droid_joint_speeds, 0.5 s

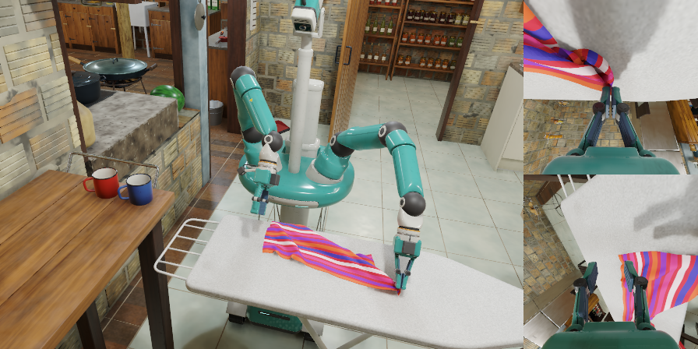R joints -28 32 105 -66 36 -1, 571 -37 998, 58 -2 -82, -79 23 -56, 44. L joints 21 45 67 -10 31 -20, 691 425 920, 54 1 -84, 0 100 1, 2. Torso joints 529. Camera 1598 198 1737, -85 -19 -50, -24 97 5

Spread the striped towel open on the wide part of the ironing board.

[0.06, 0.43, -0.75, 0.89, 0.41, 0.80, 0.54, 0.00, 0.00, 0.00, 0.00, 0.00, 0.00, 1.00, 0.000]
